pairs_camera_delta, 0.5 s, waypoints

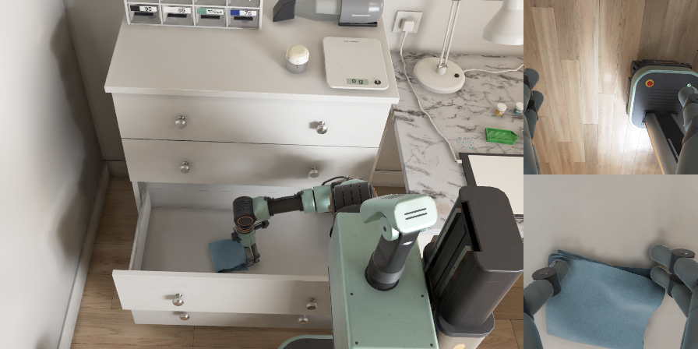R -54 254 1926, -1 61 79, 47 70 -53, 78, tips 0 -49 146, 12 44 147, -12 47 146. L -127 561 1026, -4 64 77, 1 -77 64, 126, tips 0 75 145, 12 -74 147, -12 -74 147. Camera 2006, 4 -64 -77

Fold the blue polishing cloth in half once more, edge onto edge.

R: position x=+1 y=+1 z=+1 rotation rx=+0.2 ry=+0.4 rz=+0.0 grip=-21 thumb thumb_x=+0 thumb_y=+13 thumb_z=+0 index index_x=+0 index_y=-9 index_z=+0 middle middle_x=+0 middle_y=-10 middle_z=+0 | L: position x=+0 y=+0 z=+0 rotation rx=+0.0 ry=+0.0 rz=+0.0
